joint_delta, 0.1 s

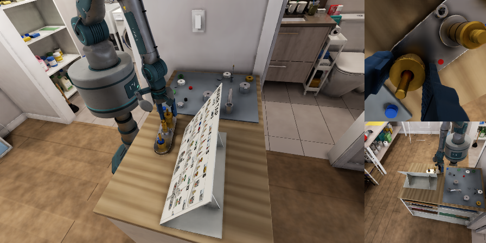R joints 27 43 124 -2 13 -155, 414 -199 46, 0 -1 -100, -77 -64 1, 43. Torso joints 305. Base. Camera 694 -761 615, -23 68 -70, 97 24 -8

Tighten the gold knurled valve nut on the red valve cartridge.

R499500502501500540495 B500500500
